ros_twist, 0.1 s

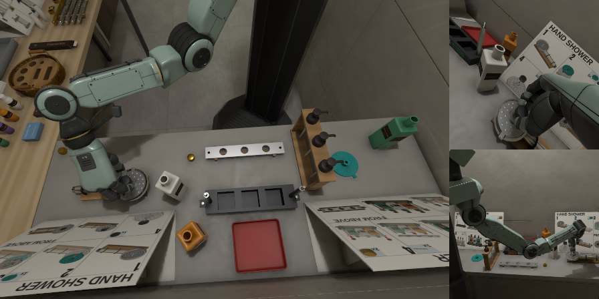R 736 -73 892, 0 0 -100, 64 77 0, 25, tips 19 33 148, 31 77 150, 8 76 149, -13 50 71. Base. Camera 676 273 1468, -31 -24 -92, -57 82 -3

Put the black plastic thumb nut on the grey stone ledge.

twist: {linear: {x: 0.000, y: 0.000, z: 0.000}, angular: {x: 0.00, y: 0.00, z: 0.00}}
gripper: {position: 0.010}
thumb: {thumb_x: 0.000, thumb_y: 0.000, thumb_z: 0.000}
index: {index_x: 0.000, index_y: 0.000, index_z: 0.000}
middle: {middle_x: 0.000, middle_y: 0.000, middle_z: 0.000}
ring: {ring_x: 0.000, ring_y: 0.008, ring_z: -0.015}
cmd_vel: {linear: {x: 0.000, y: 0.000}, angular: {z: 0.00}}
